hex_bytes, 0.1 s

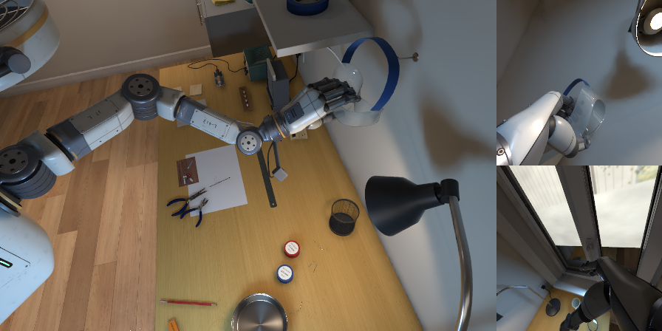R -331 192 -39, 73 63 27, 27 10 -96, 96, tips 15 -12 123, 21 106 124, 4 106 125, -13 107 122, -28 104 102. L 160 462 505, 89 25 39, -35 91 21, 39, tips 15 -18 124, 20 -77 125, 4 -68 126, -12 -69 122, -28 -68 109. Camera 934, -9 78 61, 99 12 0

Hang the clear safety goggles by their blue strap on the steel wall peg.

8008008008008008000008008008008008008008008008008008008008008008007FE7F4810800800800BF0800800800800800800800800800800800800800800800
